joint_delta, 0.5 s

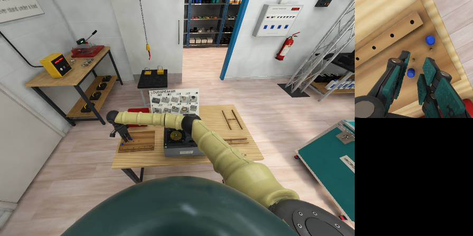R joints 65 -7 93 73 -115 -89 -52, 654 339 65, -1 -1 -100, 75 66 -2, 25. Torso joints 813. Base. Head -5 48. Camera 129 -6 840, 67 -6 -74, -9 -100 0

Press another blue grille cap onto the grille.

R500508493496500513467500 B500500500 E500500
